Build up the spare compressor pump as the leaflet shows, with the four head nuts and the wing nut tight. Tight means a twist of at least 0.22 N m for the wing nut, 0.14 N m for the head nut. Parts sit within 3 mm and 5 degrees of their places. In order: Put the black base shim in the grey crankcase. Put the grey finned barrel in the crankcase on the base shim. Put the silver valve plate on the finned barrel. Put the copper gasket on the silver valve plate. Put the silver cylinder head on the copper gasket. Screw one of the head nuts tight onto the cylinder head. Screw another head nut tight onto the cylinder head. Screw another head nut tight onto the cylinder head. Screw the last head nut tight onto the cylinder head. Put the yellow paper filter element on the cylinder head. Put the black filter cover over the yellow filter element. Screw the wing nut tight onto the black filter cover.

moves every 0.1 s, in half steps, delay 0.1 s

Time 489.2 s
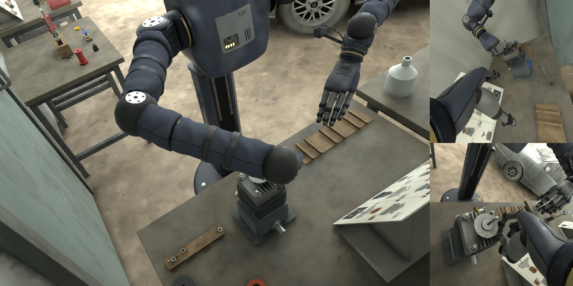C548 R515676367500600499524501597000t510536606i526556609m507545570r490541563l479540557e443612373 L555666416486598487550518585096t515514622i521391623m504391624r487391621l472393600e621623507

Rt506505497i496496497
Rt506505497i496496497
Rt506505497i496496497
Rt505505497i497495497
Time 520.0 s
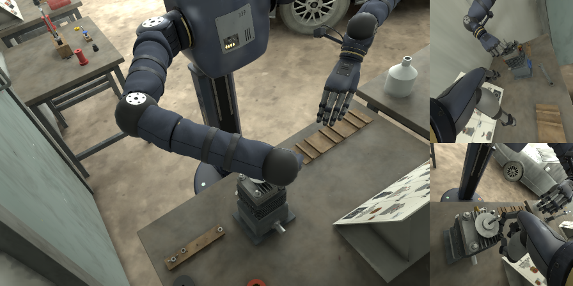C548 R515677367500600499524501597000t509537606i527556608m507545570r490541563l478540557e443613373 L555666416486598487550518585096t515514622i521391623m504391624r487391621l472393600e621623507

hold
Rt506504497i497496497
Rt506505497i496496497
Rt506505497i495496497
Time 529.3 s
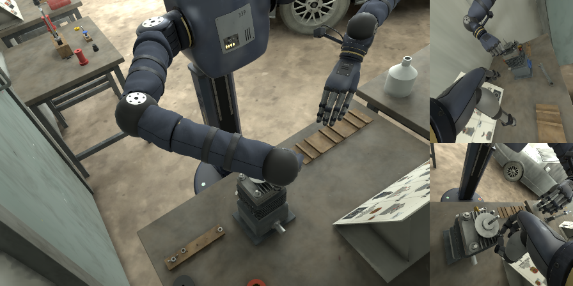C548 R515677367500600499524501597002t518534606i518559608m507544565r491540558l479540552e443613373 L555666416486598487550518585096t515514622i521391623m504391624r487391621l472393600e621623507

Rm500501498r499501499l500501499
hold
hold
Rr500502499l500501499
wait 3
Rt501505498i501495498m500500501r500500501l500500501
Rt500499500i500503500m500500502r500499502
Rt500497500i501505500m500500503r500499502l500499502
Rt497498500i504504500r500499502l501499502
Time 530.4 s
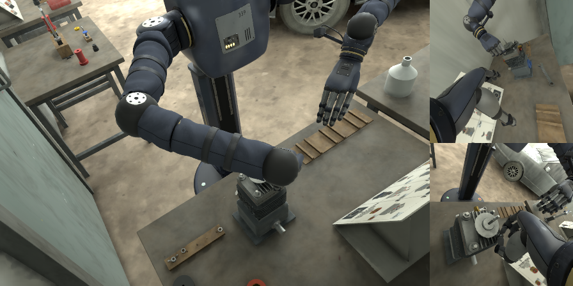C548 R515677367500600499524501597003t518534606i518560608m507545564r490542557l478542552e443613373 L555666416486598487550518585096t515514622i521391623m504391624r487391621l472393600e621623507

Rt493499500i507501500m500500502r500500502
Rt490501500i508497500m500500502r500500502l501500502
Rt492502500i506496500
Rt497504500i501495499m500500502r500500501
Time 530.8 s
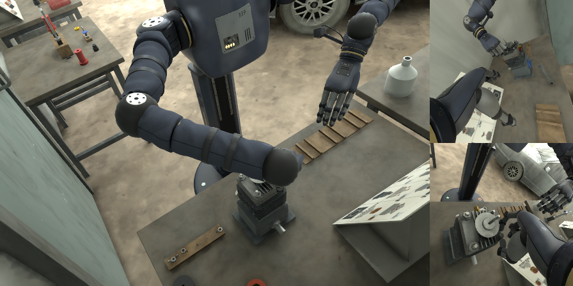C548 R515677367500600499524501597005t509533606i527561608m507545567r490542560l479541554e443613373 L555666416486598487550518585096t515514622i521391623m504391624r487391621l472393600e621623507

Rt503508499i497492498r500500501
Rt506510497i495490496
Rt507507498i496493497
Rr500500501l500500501
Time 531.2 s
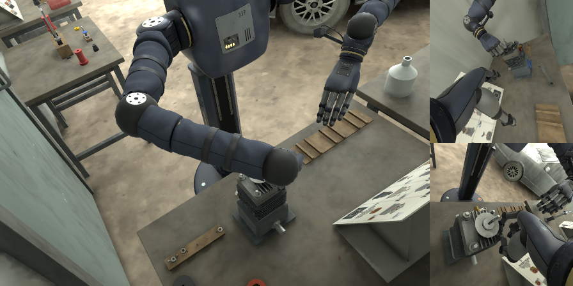C548 R515677367500600499524501597000t509537606i526556608m507545568r490542561l479541555e443613373 L555666416486598487550518585096t515514622i521391623m504391624r487391621l472393600e621623507

Ri496494496
Rt507506496i496494496
Rt508506496m500500501
Ri496493496
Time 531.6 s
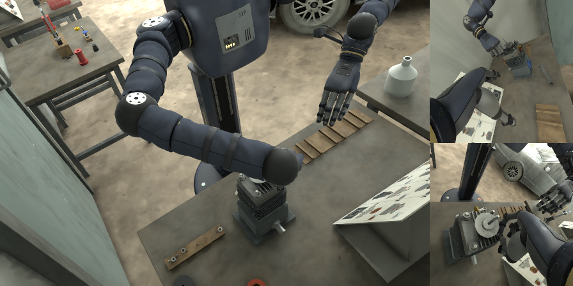C548 R515676367500600499524501597000t512536606i524557608m507545568r490542562l479541556e443613373 L555666416486598487550518585096t515514622i521391623m504391624r487391621l472393600e621623507

Rt507507496i497493496
hold
Rt506508495
Rt503499499i499502500
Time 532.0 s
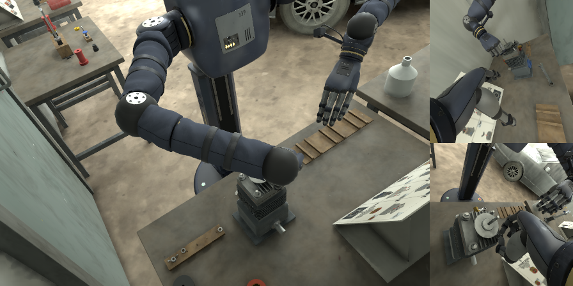C548 R515676367500600499524501597000t518536605i520557608m507545569r490542562l478541556e443613373 L555666416486598487550518585096t515514622i521391623m504391624r487391621l472393600e621623507

Rt501496501i498505500
Rt501495501i498506500
Rt498496501i500505500
Rt494497501i505502500
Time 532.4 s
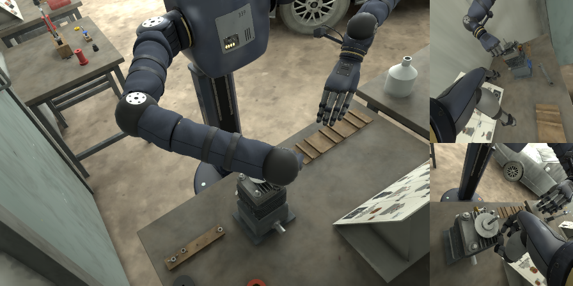C548 R515676367500600499524501597004t519534604i518562608m507545569r490542562l478541556e443613373 L555666416486598487550518585096t515514622i521391623m504391624r487391621l472393600e621623507

Rt490499502i509498501
Rt490501501i509496500
Rt495503500i505495499
Rt501506499i499493498
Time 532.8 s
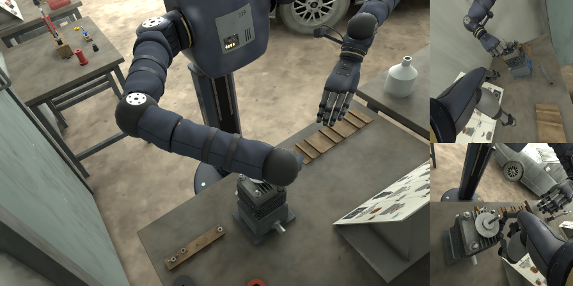C548 R515677367500600499524501597004t508533606i528560608m507545569r490542562l478541556e443613373 L555666416486598487550518585096t515514622i521391623m504391624r487391621l472393600e621623507

Rt505509498i495491497
Rt506509498i495491497
Rt507506498i496494497
hold
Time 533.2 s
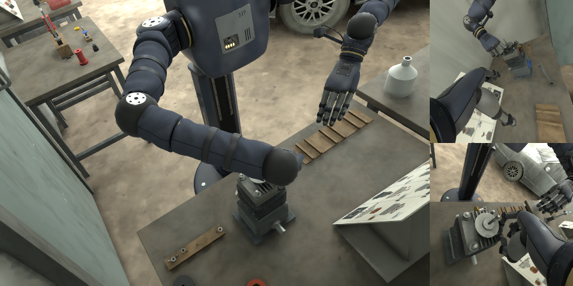C548 R515676367500600499524501597000t509537606i527555608m507545569r490542562l478541556e443613373 L555666416486598487550518585096t515514622i521391623m504391624r487391621l472393600e621623507

Rt507506496i495494496
Rt507507496
Rt507507496i496494496
Rt506508495
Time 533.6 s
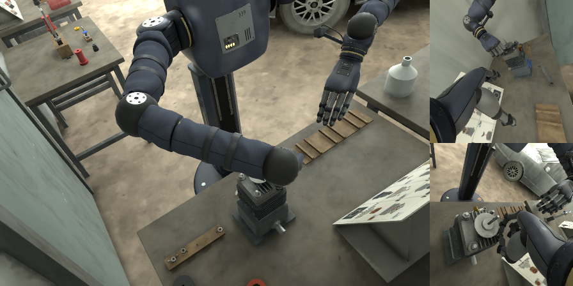C548 R515676367500600499524501597001t514535607i523557609m507545569r490542562l478541556e443613373 L555666416486598487550518585096t515514622i521391623m504391624r487391621l472393600e621623507

Rt505508495i497493496
Rt505508495i498493496
hold
Rt502498500i499504501
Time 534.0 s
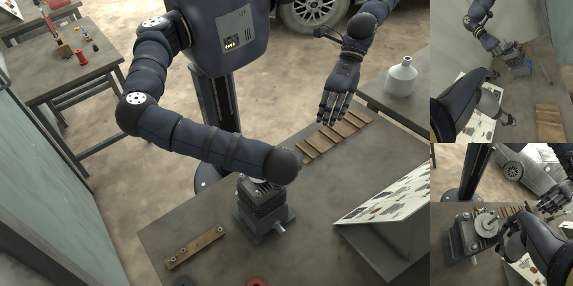C548 R515676368500600499524501597000t519536605i519557608m507545570r490542562l478541556e443613373 L555666416486598487550518585096t515514622i521391623m504391624r487391621l472393600e621623507

Rt501495501i499507500
Rt499495501
Rt496496501i503505500
Rt491499501i507500500
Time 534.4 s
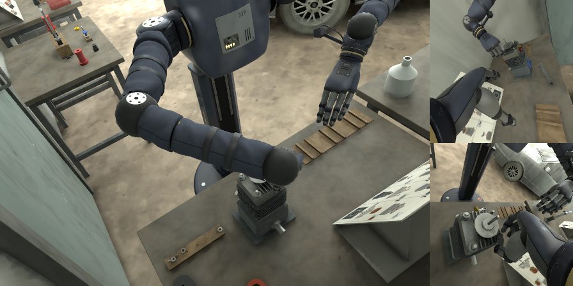C548 R515676367500600499524501597005t519534604i518563608m507545570r490542562l478541556e443613373 L555666416486598487550518585096t515514622i521391623m504391624r487391621l472393600e621623507

Rt490501501i510497500
Rt492502501i507496500
Rt498505500i501494499
Rt504508498i496491497
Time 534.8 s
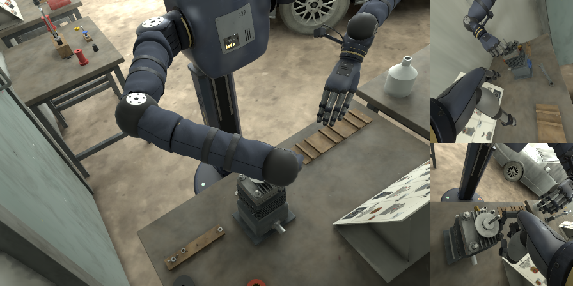C548 R515677367500600499524501597003t508534606i529560608m507545569r490542562l478541556e443613373 L555666416486598487550518585096t515514622i521391623m504391624r487391621l472393600e621623507

Rt506510497i494490497
Rt507506498i496494498
hold
Rt507506496
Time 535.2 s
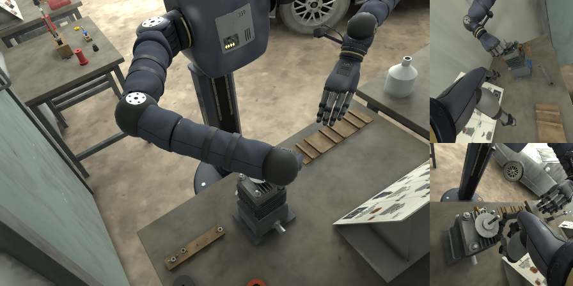C548 R515676367500600499524501597000t510536607i525556608m507545569r490542562l478541556e443613373 L555666416486598487550518585096t515514622i521391623m504391624r487391621l472393600e621623507

Rt506507496i496494496
Rt506507496
Rt506508495
Rt506508495i498493496
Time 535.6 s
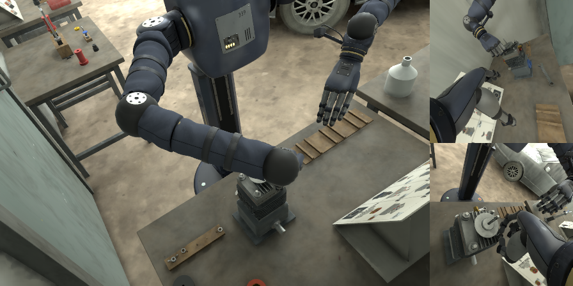C548 R515676367500600499524501597001t514535607i522558609m507545569r490542562l478541556e443613373 L555666416486598487550518585096t515514622i521391623m504391624r487391621l472393600e621623507

Rt506508495i498493496
hold
Rt501497501i499502500
Rt501495501i499505500
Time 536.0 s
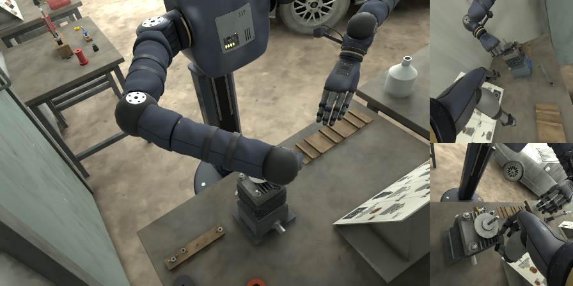C548 R515676367500600499524501597000t519537605i519558608m507545569r490542562l478541556e443613373 L555666416486598487550518585096t515514622i521391623m504391624r487391621l472393600e621623507

Ri499506500
Rt497496501i501505500
Rt493498501i506501500
Rt489499501i509498500
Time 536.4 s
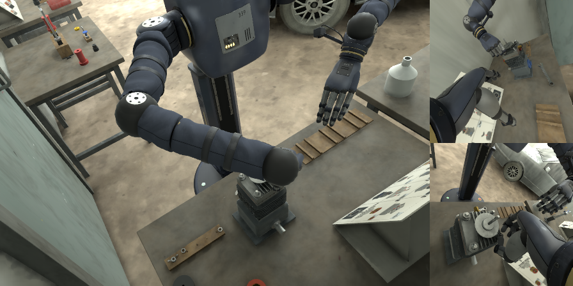C548 R515676367500600499524501597005t518534604i519563608m507545569r490542562l478541556e443613373 L555666416486598487550518585096t515514622i521391623m504391624r487391621l472393600e621623507

Rt490501501i508496500
Rt495503501i503495500
Rt502507499i498493498
Rt506509498i495491497
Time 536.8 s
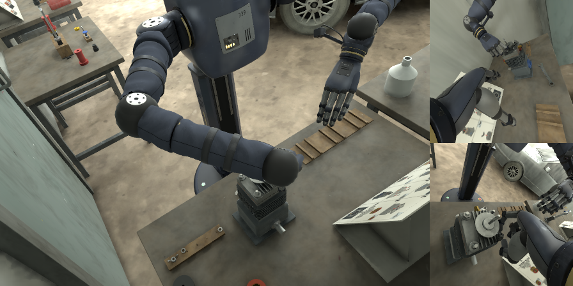C548 R515677367500600499524501597001t507535606i528558608m507545569r490542562l478541556e443613373 L555666416486598487550518585096t515514622i521391623m504391624r487391621l472393600e621623507

R500500500t507507498i495492497
Rt507506498
Rt507506497
Rt507507496i497493496
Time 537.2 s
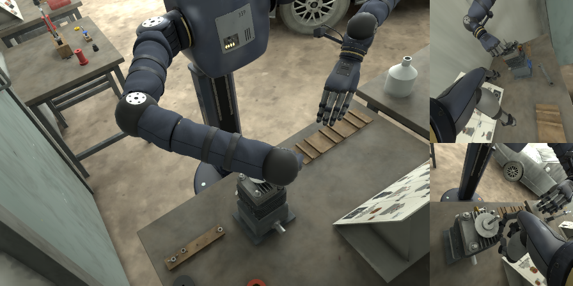C548 R515676367500600499524501597000t511536607i525557609m507545569r490542562l478541556e443613373 L555666416486598487550518585096t515514622i521391623m504391624r487391621l472393600e621623507

hold
Rt506507495i496493495
Rt506508495
hold
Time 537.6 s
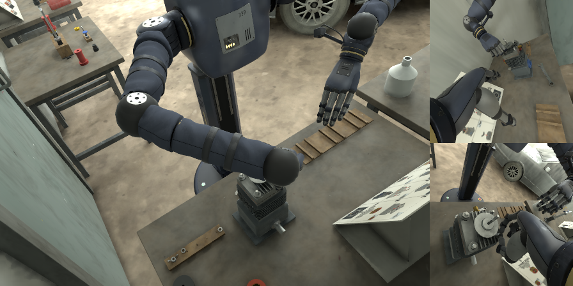C548 R515677367500600499524501597001t515535607i521558608m507545569r490542562l478541556e443613373 L555666416486598487550518585096t515514622i521391623m504391624r487391621l472393600e621623507

Rt506508495i500493496
Rt502499500i499502501
Rt501496501i499504500
Rt501495501i499506501
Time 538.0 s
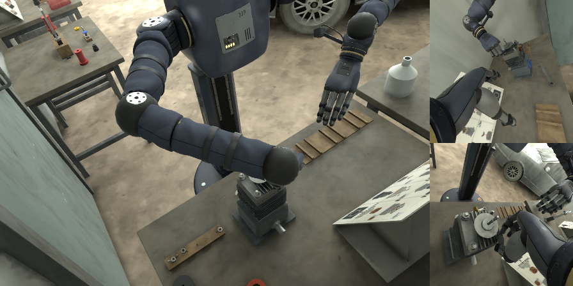C548 R515676367500600499524501597000t519536605i519558608m507545569r490542562l478541556e443613373 L555666416486598487550518585096t515514622i521391623m504391624r487391621l472393600e621623507

Rt499495501i500505500
Rt495497501i504503500
Rt490499502i508499500
Rt489501501i509497500
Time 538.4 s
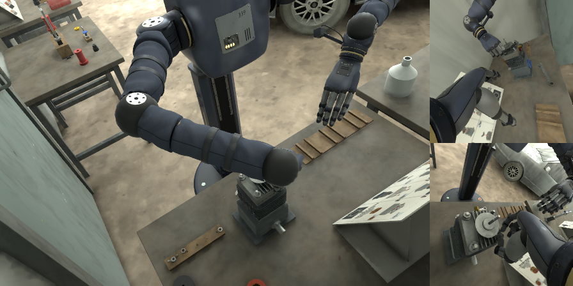C548 R515677367500600499524501597006t516532605i521563608m507545569r490542562l478541556e443613373 L555666416486598487550518585096t515514622i521391623m504391624r487391621l472393600e621623507

Rt493502500i505496500
Rt500505499i500494499
Rt505509498i496491497
Rt507510497i495490496
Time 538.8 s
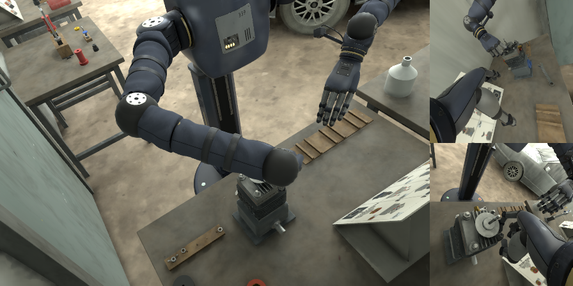C548 R515677367500600499524501597000t509536605i527557608m507545569r490542562l478541556e443613373 L555666416486598487550518585096t515514622i521391623m504391624r487391621l472393600e621623507

Rt507506498i496494497
hold
Rt507506497i495494496
Rt507507496
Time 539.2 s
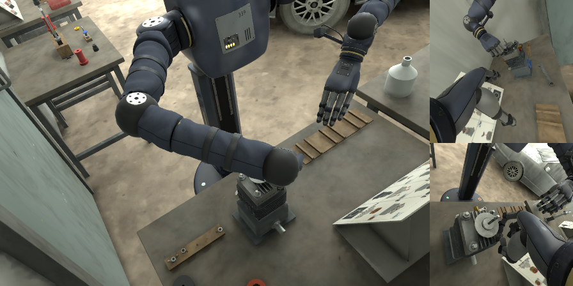C548 R515677367500600499524501597000t512536607i525557608m507545569r490542562l478541556e443613373 L555666416486598487550518585096t515514622i521391623m504391624r487391621l472393600e621623507

Ri496493496
Rt506508496
Ri498493496
Rt507508495
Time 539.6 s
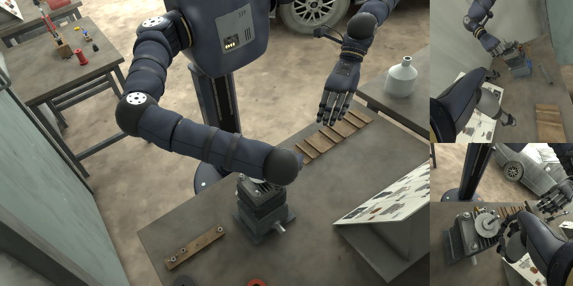C548 R515677367500600499524501597001t514535607i521558609m507545569r490542562l478541556e443613373 L555666416486598487550518585096t515514622i521391623m504391624r487391621l472393600e621623507

hold
Rt505498499i498502499
Rt505497499i498505499
Rt502497500
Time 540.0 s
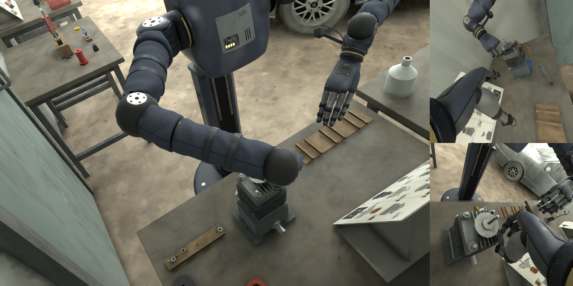C548 R515677367500600499523501597002t518534606i519559608m507545569r490542562l478541556e443613373 L555666416486598487550518585096t515514622i521391623m504391624r487391621l472393600e621623507

Rt497498500i503503500
Rt492500500i507500500
R501500502t489501500i509497500
Rt491502500i507496500
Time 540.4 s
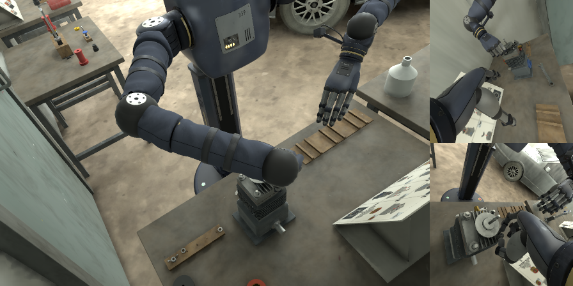C548 R515677367500600499524501597006t514532605i523563608m507545569r490542562l478541556e443613373 L555666416486598487550518585096t515514622i521391623m504391624r487391621l472393600e621623507

Rt497504500i502495500
Rt503508499i497492498
Rt506510498i495490497
Rt507507498i496493497
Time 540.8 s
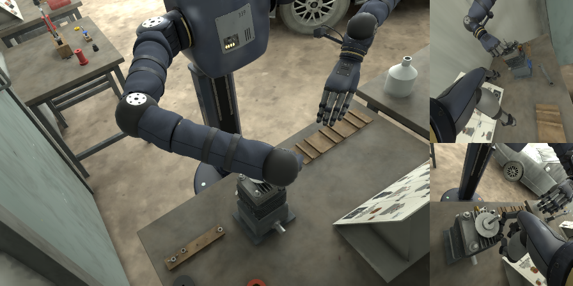C548 R515677367500600499524501597000t509537606i526556608m507545569r490542562l478541556e443613373 L555666416486598487550518585096t515514622i521391623m504391624r487391621l472393600e621623507

hold
Rt507507496i496494496
Ri496494496
Rt507507496i496494496
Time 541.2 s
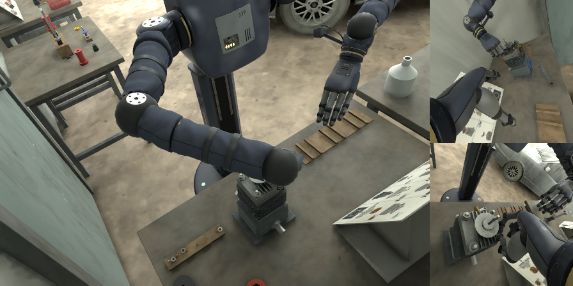C548 R515677367500600499524501597000t511536607i525557609m507545569r490542562l478541556e443613373 L555666416486598487550518585096t515514622i521391623m504391624r487391621l472393600e621623507

Rt507507496i496493496
Rt507507496
Rt507508495i498493496
Rt507508495
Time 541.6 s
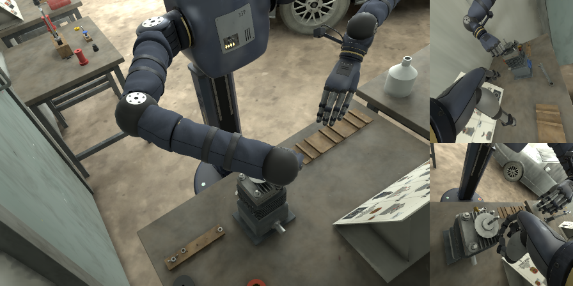C548 R515676367500600499524501597001t514535606i520558608m507545569r490542562l478541556e443613373 L555666416486598487550518585096t515514622i521391623m504391624r487391621l472393600e621623507

Rt504499500i498502500
Rt505498499i499504500
Rt504497499i499506500
Rt499498500i501504500
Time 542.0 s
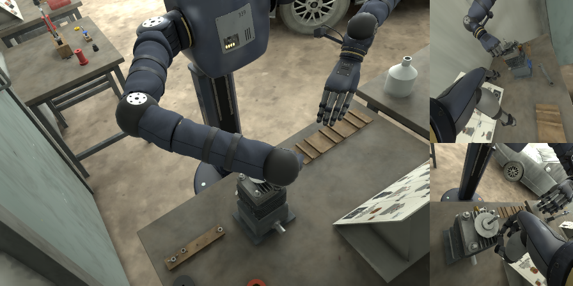C548 R515677367500600499523501597004t519533606i518560608m507545569r490542562l478541556e443613373 L555666416486598487550518585096t515514622i521391623m504391624r487391621l472393600e621623507

Rt494499500i505501500
Rt490501501i509498500
Rt490502500i509496500
Rt495503500i505495499
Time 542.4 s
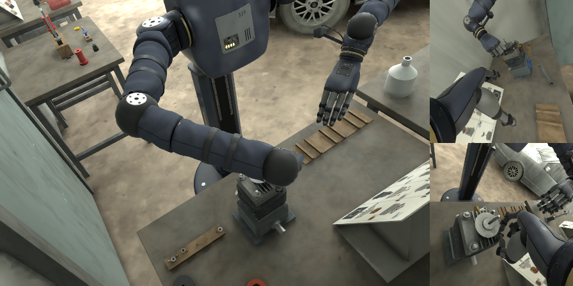C548 R515677367500600499524501597006t511532606i525562608m507545569r490542562l478541556e443613373 L555666416486598487550518585096t515514622i521391623m504391624r487391621l472393600e621623507

Rt501506499i499493498
Rt505509498i495491497
Rt506509497i495491497
Rt506507498i495494497
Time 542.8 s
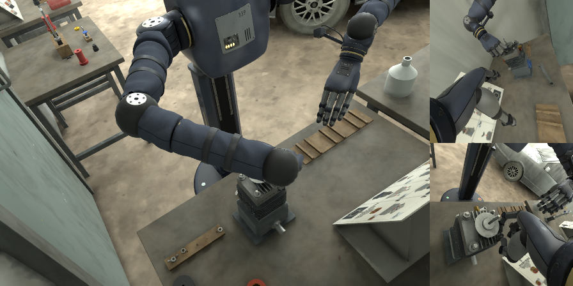C548 R515677367500600499524501597000t509537606i527556608m507545569r490542562l478541556e443613373 L555666416486598487550518585096t515514622i521391623m504391624r487391621l472393600e621623507

Rt507506497
hold
Rt507507496
Rt507507496i497494496
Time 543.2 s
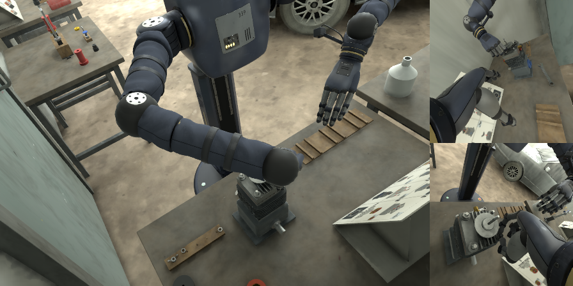C548 R515677367500600499524501597000t512536607i524557609m507545569r490542562l478541556e443613373 L555666416486598487550518585096t515514622i521391623m504391624r487391621l472393600e621623507

Rt507507495
Rt507507496i497493496
hold
Rt506508496
